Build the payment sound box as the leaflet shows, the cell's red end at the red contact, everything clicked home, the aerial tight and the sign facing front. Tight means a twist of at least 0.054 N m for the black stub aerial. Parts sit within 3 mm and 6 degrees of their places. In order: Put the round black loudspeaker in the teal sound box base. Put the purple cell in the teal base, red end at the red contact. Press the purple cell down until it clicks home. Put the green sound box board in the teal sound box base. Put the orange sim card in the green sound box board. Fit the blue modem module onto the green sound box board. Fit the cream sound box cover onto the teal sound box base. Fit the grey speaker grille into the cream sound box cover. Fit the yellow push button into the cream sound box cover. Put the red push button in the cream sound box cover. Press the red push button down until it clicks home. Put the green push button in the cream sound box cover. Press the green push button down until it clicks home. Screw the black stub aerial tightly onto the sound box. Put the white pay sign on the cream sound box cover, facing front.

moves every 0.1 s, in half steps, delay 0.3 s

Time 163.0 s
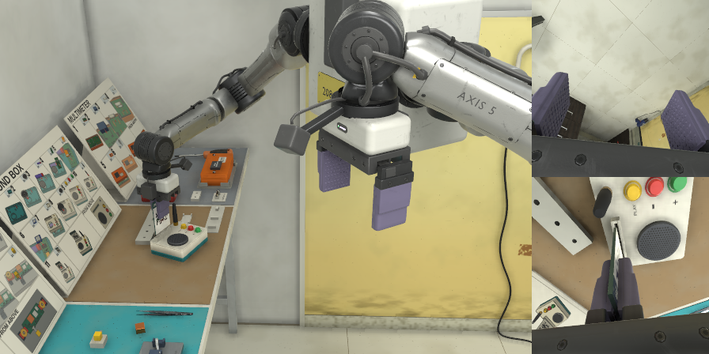C525 R429689597501600501589500455002e481627659 L526583405500600499454501589094e598573398

R502512500502502500500e514520492
R504512500e514522492
R500508500e514520492
R500508500e514518492
R500508500e514518490
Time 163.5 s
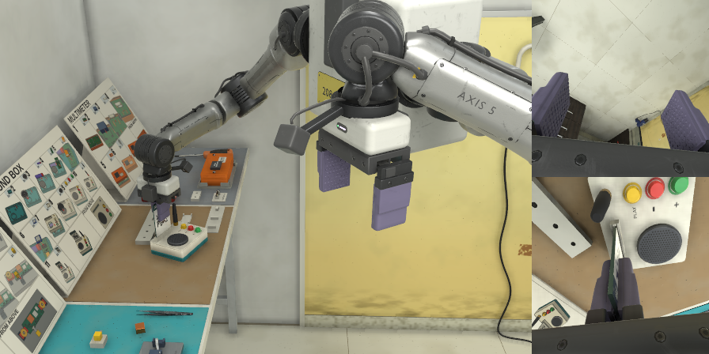C525 R430691597501600502589500454002e483630658 L526583405500600499454501589094e598573398

R500508500e514518490
R500506498e510514492
Re504506496
hold
R500500500
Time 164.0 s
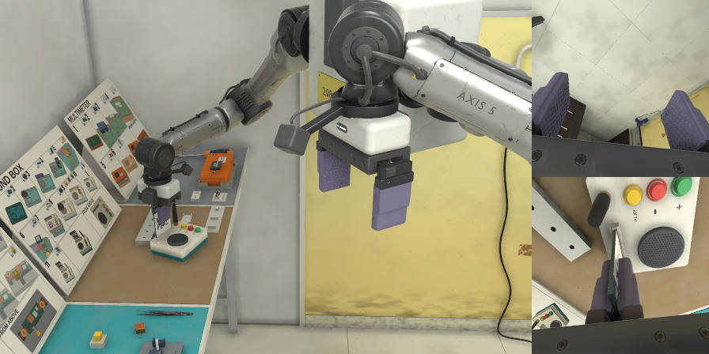C525 R430693597501600502589500454002e486635655 L526583405500600499454501589094e598573398

hold
R500502500
R500506500498500500514e510512494
R500506500500500500510e512514492
R500504500500500500500
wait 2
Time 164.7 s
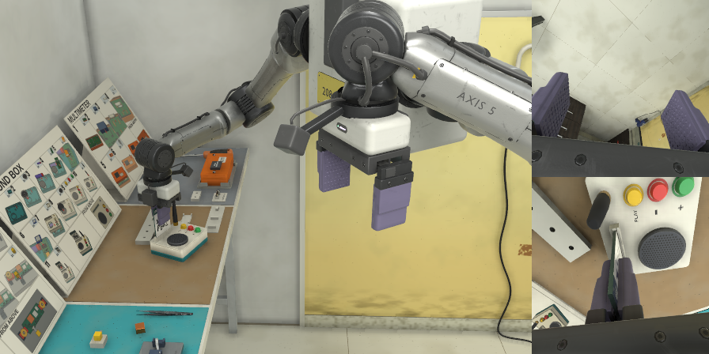C525 R430693597501600502589500454008e487637654 L526583405500600499454501589094e598573398

hold
hold
R500500500500500500506
hold
hold
